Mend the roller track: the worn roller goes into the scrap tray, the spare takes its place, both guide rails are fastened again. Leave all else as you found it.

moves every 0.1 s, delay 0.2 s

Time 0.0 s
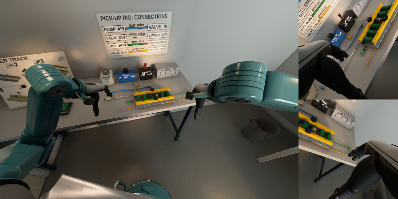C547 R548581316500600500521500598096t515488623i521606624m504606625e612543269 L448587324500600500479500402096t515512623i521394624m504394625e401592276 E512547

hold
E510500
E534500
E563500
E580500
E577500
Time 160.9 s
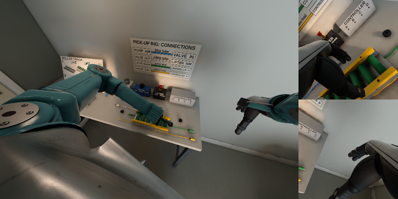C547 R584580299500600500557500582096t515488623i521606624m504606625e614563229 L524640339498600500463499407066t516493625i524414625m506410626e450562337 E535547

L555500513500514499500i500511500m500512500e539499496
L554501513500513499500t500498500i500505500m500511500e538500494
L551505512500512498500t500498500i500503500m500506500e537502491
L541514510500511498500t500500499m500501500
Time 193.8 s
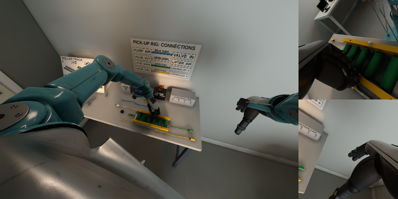C547 R584581299500600500557500582096t515488623i521606624m504606625e614563229 L507650355500600500434500575019t517471625i523437625m506437625e455556338 E535547

hold
Lt499483495i499507498m500507498
L502499501500498499500t499492498i500503499m500503499
Lt500501500i500499500m500500499e494502499
L502498500500494500500m500499500
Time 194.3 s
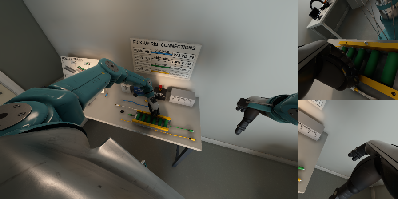C547 R584580299500600500557500582096t515488623i521606624m504606625e614563229 L508650355500600500436500577020t517471625i524437625m506436626e456557338 E535547

L501497501500475500500t500501500i499498500m500498500
L501496501501456500500t500501500m500498500
L500497500500446500500t500503500i500497500m500496500
L500499499500446499500t499505500i500494500m500494500
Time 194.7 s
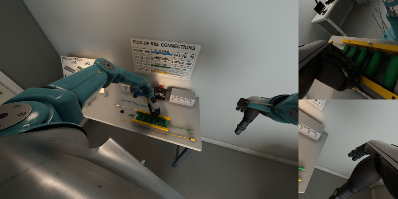C547 R584581299500600500557500582096t515488623i521606624m504606625e614563229 L508649355500600500419499558025t517474625i523434626m506435626e446554339 E535547

L500500499500456499500t499503500
L501499499500466499500i500497500
L501499500500471499500
L500500501500472500500e505493501
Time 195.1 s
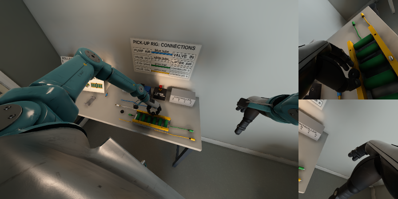C547 R584581299500600500557500582096t515488623i521606624m504606625e614563229 L508648355500600500401500486035t516478625i523429626m506429626e441545339 E535547

L500500501500463500500t499500500
L499501500500452500500e494516498
L500501500500446500500e489534495
L498501500500444501500e498539494
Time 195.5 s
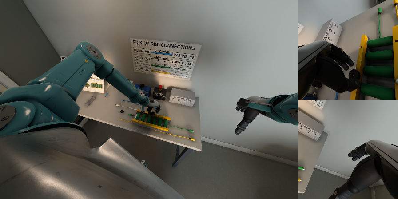C547 R584581299500600500557500582096t515488623i521606624m504606625e614563229 L509648355501600500418501443035t515478625i523429626m506428626e442545339 E535547

L498500501500444501500
L500500501501444500500
L501500501501444500500e537520497
L501500501501444500500
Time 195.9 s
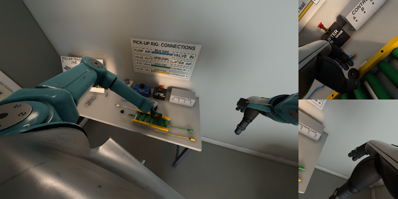C547 R584581299500600500557500582096t515488623i521606624m504606625e615563229 L508649355500600499486499401035t515478625i523429626m506428626e447559337 E535547

L502499501501444500500
L502500500501444500500e536517490
L501502501500444500500e536512490
L501502501500447500500
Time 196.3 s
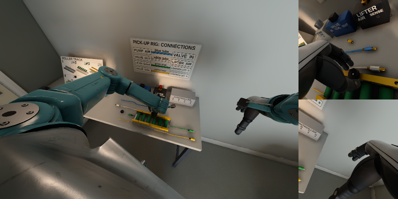C547 R584580299500600500557500582096t515488623i521606624m504606625e614563229 L508648355500600500564499423035t515478625i523429626m506428626e462567334 E535547

L500502500500466501500
L500501499500487501500
hold
hold
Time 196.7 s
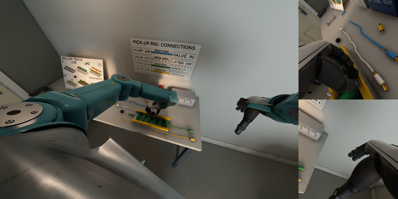C547 R584580299500600500557500582096t515488623i521606624m504606625e614563229 L508649355500600500597500476035t515478625i523429626m506428626e471570331 E535547

L500502501t500496500i500503500m500503500
L501502501500502500500t500493500i500506500m500506500
Li500506500
L500500500501502499500t500494500i500506500m500506500
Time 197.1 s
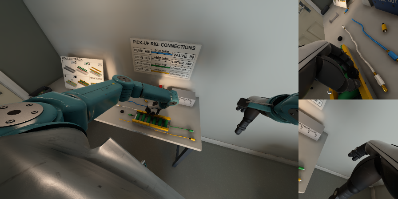C547 R584580299500600500557500582096t515488623i521606624m504606625e614563229 L508649355500600500597500475031t515476625i523430626m506430626e471571331 E535547

L500500500501502499500t500495500i500502500m500501500
L501500500500502500500t500497499i500503499m500502499
Lt501490497i500506498m500505498
L500500500500505500500t501484494i499509497m500509496
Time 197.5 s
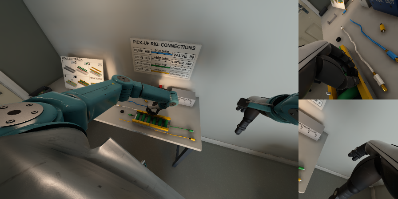C547 R584580299500600500557500582096t515488623i521606624m504606625e614563229 L508649355500600501596500472022t515471625i524435626m506433626e470570331 E535547

L500500500500523500500t501482494i499510497m500510496e490492506
L500500501500542500500i498510497m500510496
L500499501500550500500
L500499501500552500500e471483511
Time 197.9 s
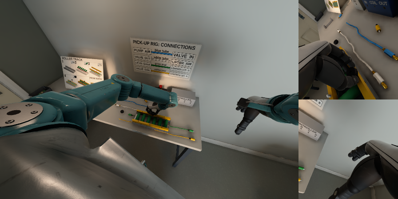C547 R584580299500600500557500582096t515488623i521606624m504606625e614563229 L508650355500600500582500442019t515469624i524436625m507434625e466568333 E535547

L500500501500552500500t502482494
L501499501500550500500
L501499501500541500500e474485505
L501499501500531499500
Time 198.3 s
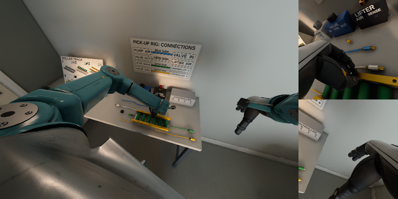C547 R584580299500600500557500582096t515488623i521606624m504606625e614563229 L508650355500600500528500404020t515470624i524437625m507435625e453561337 E535547

L501499501500525499500
L501499501500524500500
L501499501500524500500
L501500501500524500500
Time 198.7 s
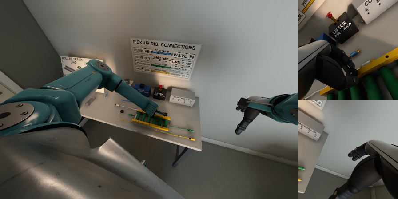C547 R584580299500600500557500582096t515488623i521606624m504606625e614563229 L508650355500600500482500402020t515470624i524437625m507435625e445557338 E535547

L501499501500525499500
L501499501500525499500
L501499501500524500500
L502499501500524500500
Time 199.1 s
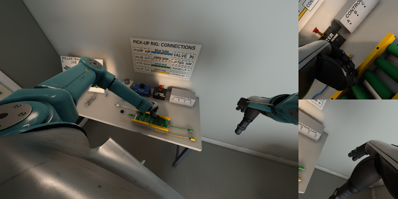C547 R584580299500600500557500582096t515488623i521606624m504606625e615563229 L508650355500600500443500418020t515470624i524437625m507435625e438554337 E535547

L502499501500524500500e498490501
L501499501500524500500
L502500501500525500500
L502499501499524499500
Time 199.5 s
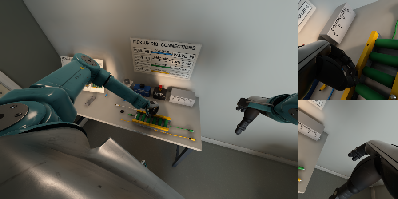C547 R584580299500600500557500582096t515488623i521606624m504606625e615563229 L508650355500600501421500439020t517471624i523437625m507436625e436550338 E535547

L502499501499518499500i499508498m499507498
L502499501500511500500
L502499500500508500500
L502500500500508500500t496481494
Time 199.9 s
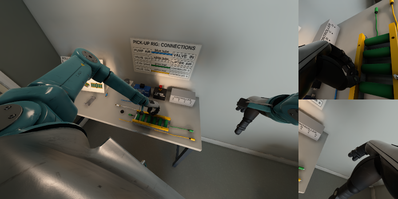C547 R584581299500600500557500582096t515488623i521606624m504606625e615563229 L508650355500600500405500467019t519471624i523437625m506437625e439547339 E535547

L502500501500508500500
L502499501500508500500
L502500501500508500500
L502500501500508500500t495481494
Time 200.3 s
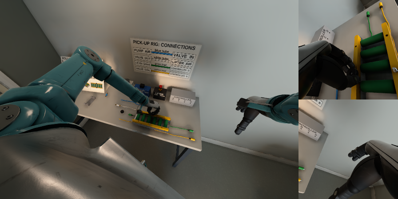C547 R584580299500600500557500582096t515488623i521606624m504606625e615563229 L508650355500600500403500478019t519471624i523437625m505437625e441546339 E535547

L502499500500508500500
L502500501500508500500t494481494
L502500501500508500500
L502500501500508500500
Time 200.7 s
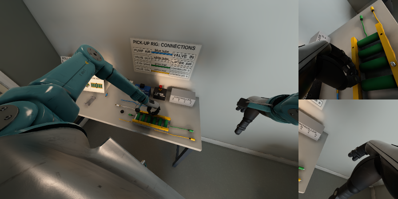C547 R584580299500600500557500582096t515488623i521606624m504606625e614563229 L508650355500600500400500491019t519471624i523437625m505437625e443545339 E535547

L502500501500508500500t493481494m501505498
L500500500500499500500
Lt492481494
hold
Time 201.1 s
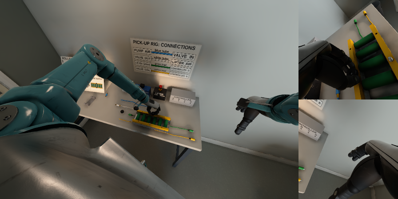C547 R584580299500600500557500582096t515488623i521606624m504606625e614563229 L508650355500600500400500500019t519471624i523437625m506437625e444545340 E535547

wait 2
Lt494484495i500507498
Lt497493498i500503499m500502499
L501499501500500500500t500501500i500499500m500499500
L501498501500495500500t500501500m500499500
L501497500500476500500t499501500i499498500m500498500
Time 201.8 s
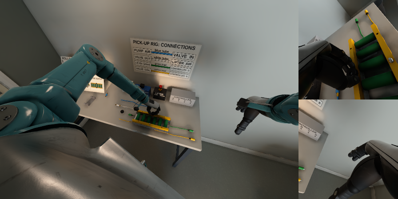C547 R584580299500600500557500582096t515488623i521606624m504606625e614563229 L508650355500600500400500496021t518472625i524436626m506435625e444545340 E535547

L501496500500456500500t499501500i500497500m500498500
L500493500500447500500t499503499i500495500m500495500e468527490
L497488500500449500500t499506499i500493500m500493500e478526491
L488484502500464500500t498505500e483510494
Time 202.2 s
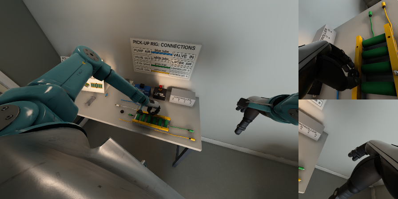C547 R584581299500600500557500582096t515488623i521606624m504606625e615563229 L508648355500600500417500445028t517475625i523433626m506432625e435551337 E535547

L480483505500479500500i500497500e481497495
L466488508500482500500
L453495510500478500500
L444499512500473500500t500499500
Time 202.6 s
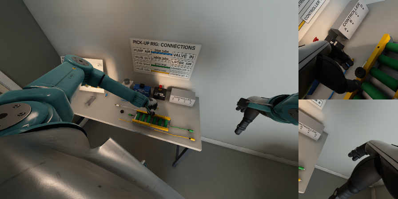C547 R584581299500600500557500582096t515488623i521606624m504606625e614563229 L502642356500600500444500417038t516480625i523427626m506427625e425552334 E535547

L441500514500470500500
L440501513500471501500e472494485
L440500513500475501500e473492484
L441500514500485500500e470490480
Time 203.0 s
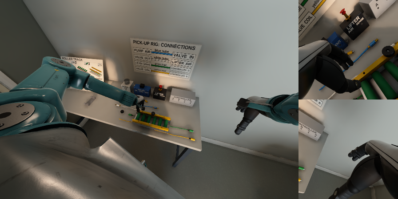C547 R584581299500600500557500582096t515488623i521606624m504606625e614563229 L477641362501600500482500402038t516479625i523427626m506427625e411551327 E535547

L443503513500494500500
L453510510
L466519507
L482527504
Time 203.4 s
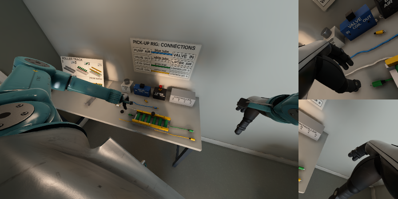C547 R584580299500600500557500582096t515488623i521606624m504606625e614563229 L453642367501600500501500400037t516479625i523427626m506427625e400547319 E535547

L495529501
L500525500
L500518500
L500509500
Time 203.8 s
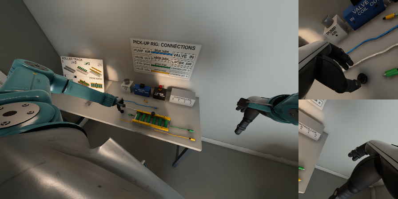C547 R584580299500600500557500582096t515488623i521606624m504606625e614563229 L446653368500600499501499400037t516479625i523427626m506427625e403551321 E535547

L501503500
hold
hold
hold
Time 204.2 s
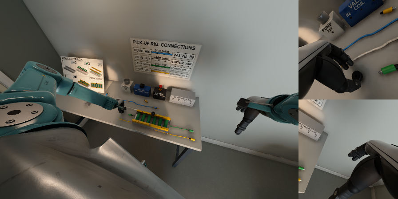C547 R584580299500600500557500582096t515488623i521606624m504606625e614563229 L446657368500600500501500400037t516479625i523427626m506427625e405553322 E535547

hold
L500499500
hold
L499499499
hold
L500500500
hold
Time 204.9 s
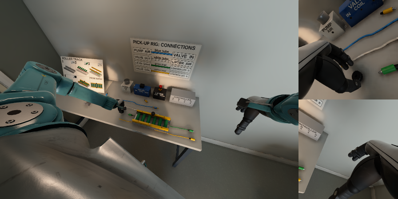C547 R584580299500600500557500582096t515488623i521606624m504606625e614563229 L446656368500600500501500400037t516479625i523427626m506427625e404552322 E535547

L500504501
L499511501500499501500
L499514501
L500513501
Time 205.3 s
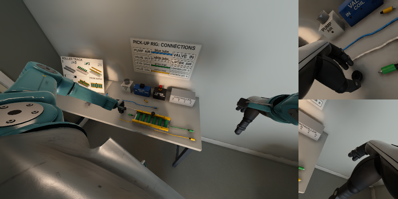C547 R584580299500600500557500582096t515488623i521606624m504606625e614563229 L446659369500600500502500400037t516479625i523427626m506427625e406554323 E535547

L500509500
L500504499
hold
hold
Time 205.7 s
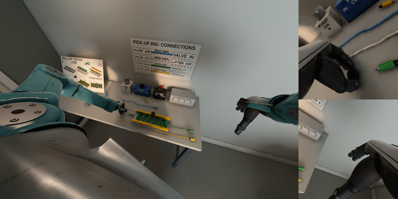C547 R584580299500600500557500582096t515488623i521606624m504606625e614563229 L446662369499600500502500400037t516479625i523427626m506427625e408556324 E535547

hold
Lt499494500i500506500m500505500
hold
L500500501t500494500i500506500m500505500
Lt500495500i500506500m500505500
Lt500495500i500506500m500505500
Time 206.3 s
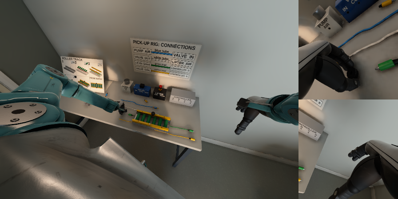C547 R584580299500600500557500582096t515488623i521606624m504606625e614563229 L446662369499600500502500400028t515474625i523433626m506431625e408556324 E535547

Lt500500499i500501500m500505500
Lt500497499i500503499m500501499
Lt501490497i500506498m500503498
Lt502483496i499508498m500505498
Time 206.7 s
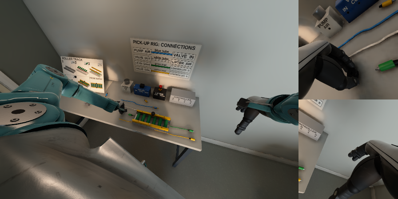C547 R584580299500600500557500582096t515488623i521606624m504606625e614563229 L446662369499600500502500400023t515474625i524435626m506436626e408556324 E535547

Lt502481495i499509498m500507498
Li498510497
Lm500508497
hold
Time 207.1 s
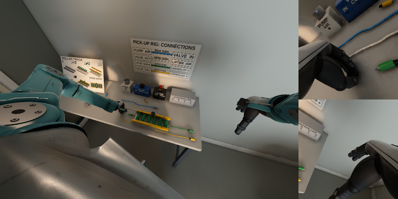C547 R584580299500600500557500582096t515488623i521606624m504606625e614563229 L446662369499600500502500400020t515470624i525436626m506436625e408556324 E535547

hold
L500490500t502482495i498511497
L500479499
L500467499500499500500t502481494
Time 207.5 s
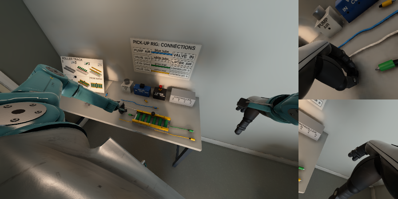C547 R584581299500600500557500582096t515488623i521606624m504606625e614563229 L446661369499600500502500400020t515471624i524436626m506436625e407555323 E535547

L503460499501497500500
L516459492500492499500
L530464482500487500500e504492505
L543478474500483500500
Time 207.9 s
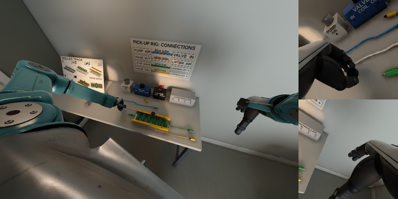C547 R584580299500600500557500582096t515488623i521606624m504606625e614563229 L447647368500600501506501400020t515471624i524436626m506436625e400549319 E535547

L551492469500481500500
L553500467499479500500
L554501468499478500500e562521529
L553501468500479501500e566522523
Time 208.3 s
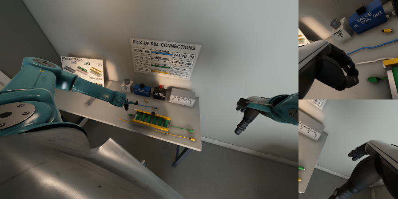C547 R584581299500600500557500582096t515488623i521606624m504606625e614563229 L465639356500600500531500405020t515471624i524436626m506436625e415553329 E535547

L552500469500480501500e566522515
L547501471500483500500e559520507
L541502475500486500500e550518501
L533506479500489500500e541517497
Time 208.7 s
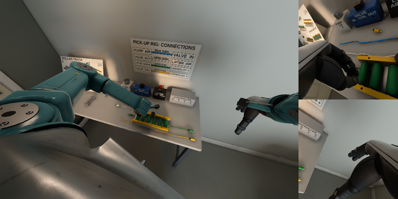C547 R584581299500600500557500582096t515488623i521606624m504606625e614563229 L488639343500600500558500419020t515471624i524436626m506436625e442562336 E535547

L526509483499492500500
L516512490499496500500
L507513496500498500500
L502509499
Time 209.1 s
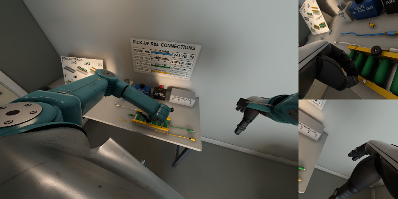C547 R584581299500600500557500582096t515488623i521606624m504606625e614563229 L501643334499600500570500428020t515471624i524436626m506436625e456568334 E535547

hold
hold
hold
L499501501
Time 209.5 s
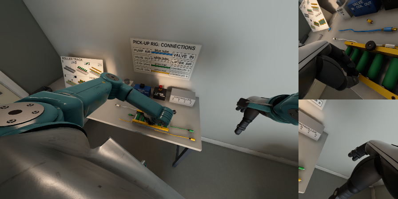C547 R584581299500600500557500582096t515488623i521606624m504606625e614563229 L502645334500600500570500429020t515470624i524436626m506436625e457570334 E535547

L499502501
L499503500
L499504500
L500505500
L500505500
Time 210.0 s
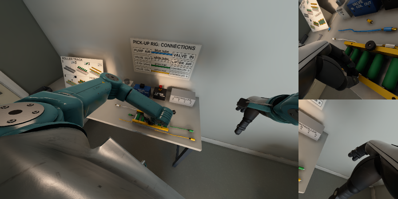C547 R584581299500600500557500582096t515488623i521606624m504606625e614563229 L502647334500600500570500429020t515471624i524436626m506436625e456570334 E535547

L500505500
L500505500
L500504499
hold
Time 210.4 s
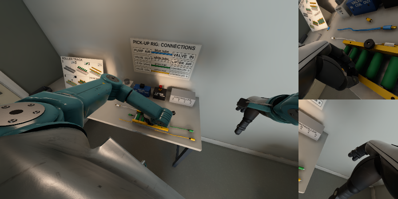C547 R584581299500600500557500582096t515488623i521606624m504606625e614563229 L502648334500600500570500429020t515471624i524436626m506436625e457571333 E535547

L500501500
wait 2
L500501500500522499500e493491505
L501502500500544499500
L501501500500553500500
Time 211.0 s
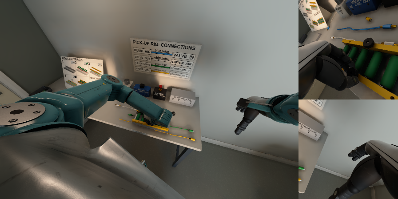C547 R584581299500600500557500582096t515488623i521606624m504606625e614563229 L502649334500600500568500426019t515471624i524436626m506436625e456570334 E535547

L501501500500554500500e473478507
L501502500499554500500e466479504
L501501500499554500500e455486498
L501501500500554500500e452489494
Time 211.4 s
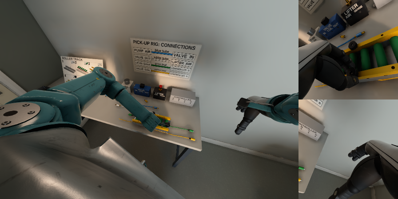C547 R584580299500600500557500582096t515488623i521606624m504606625e614563229 L502649334500600500488500401019t515471624i524437626m506436625e444561337 E535547

L501501500500554500500e459487493
L501501500500555500500e474479497
L501501500499555499500
L501501500499554499500
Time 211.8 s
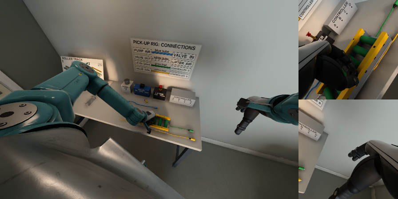C547 R584580299500600500557500582096t515488623i521606624m504606625e615563229 L502649334499600500427500432019t515471624i524437626m506436625e428555335 E535547

L501501500500552499500
L502501500500545499500
L502501500500537500500e525489507
L501501500500533501500
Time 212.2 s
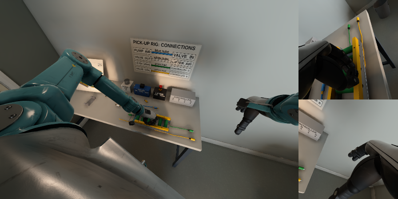C547 R585581299500600500557500582096t515488623i521606624m504606625e615563229 L502649334501600501400501502019t516472625i524438626m506437625e434545338 E535547

L501501500500538501500e514508502
L502501499500547501500e515519501
L501501500500552501500e519526500
L501501500500553501500e525526499
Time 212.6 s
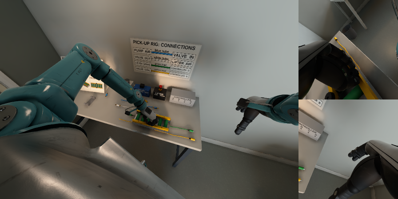C547 R584581299500600500557500582096t515488623i521606624m504606625e614563229 L502649334501600500416501555019t517472625i524438626m506438624e441547339 E535547

L501501500500540500500
L501501500500519500500t499480494i498510496m500505498
hold
hold
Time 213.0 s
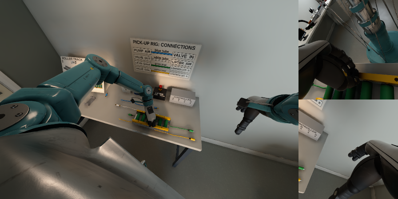C547 R584580299500600500557500582096t515488623i521606624m504606625e614563229 L501649334500600500466500594019t517472625i524437626m506438625e448554339 E535547

L501501500
hold
Le507494501
Le512489502
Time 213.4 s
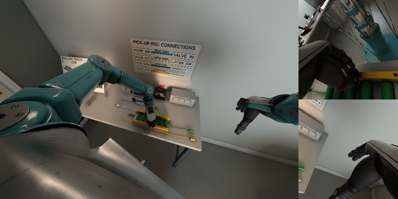C547 R584580299500600500557500582096t515488623i521606624m504606625e614563229 L502649334500600500467500594019t516472624i524437625m506438625e449554339 E535547

Le513489502
Lt499487497i499507498m500503499
L501501500500499500500t500497500i500502500m500501500
Lt500501500i500499500m500499500
